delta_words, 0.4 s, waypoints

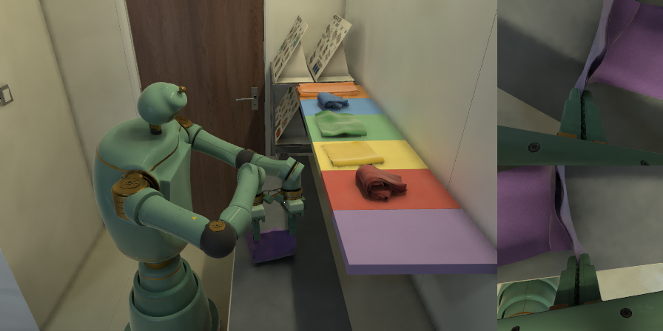R 0 790 937, 6 98 -20, 18 -21 -96, 2. L 119 787 957, 2 98 -21, -19 21 96, 2. Base. Camera 1767, -2 49 87, 100 3 0

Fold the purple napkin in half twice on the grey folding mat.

R left 1 away 3 tipaway 0 open 1 L left 1 down 1 away 3 tipaway 0 open 1 B500501500
